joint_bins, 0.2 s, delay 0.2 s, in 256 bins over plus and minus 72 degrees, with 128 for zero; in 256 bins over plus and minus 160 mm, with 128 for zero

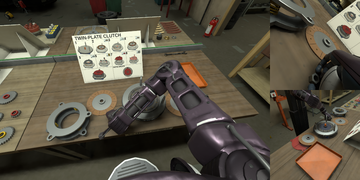R joints 80 13 -125 119 22 -74 113, 378 48 851, 0 1 -100, 95 30 0, 17, tips 14 19 91, 14 59 91, 5 37 61, -8 34 54, -18 33 49. Torso joints 718. Base. Head -13 52. Camera 124 -19 1432, 60 -14 -79, -23 -97 0

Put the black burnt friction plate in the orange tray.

134 129 131 134 135 126 127 50 128 128 128 128 128 128 128 128 128 128 127 128 128 128 128 127 128 128 128 128 128
